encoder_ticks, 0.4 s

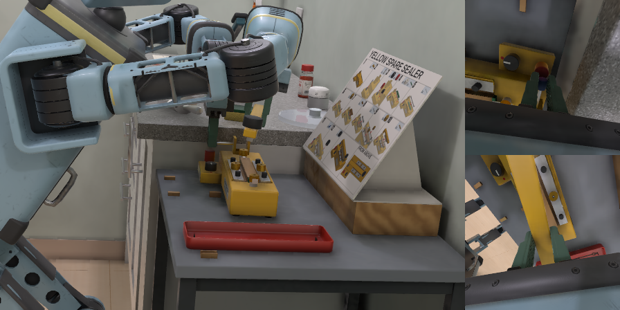R joints 135 12 -83 90 -72 101 2, 462 -4 187, -11 -1 -99, 98 -20 -10, 25. L joints 141 48 -104 131 -81 82 80, 390 185 87, 0 0 -100, 1 100 0, 14. Torso joints 330. Base. Camera 217 -1636 536, 12 96 -25, 99 -10 9
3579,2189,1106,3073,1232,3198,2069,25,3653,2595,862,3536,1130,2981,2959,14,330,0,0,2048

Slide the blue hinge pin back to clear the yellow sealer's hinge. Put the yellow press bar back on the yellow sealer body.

3535,2129,1094,3027,1193,3174,1949,0,3653,2596,862,3537,1130,2981,2959,0,330,0,0,2048
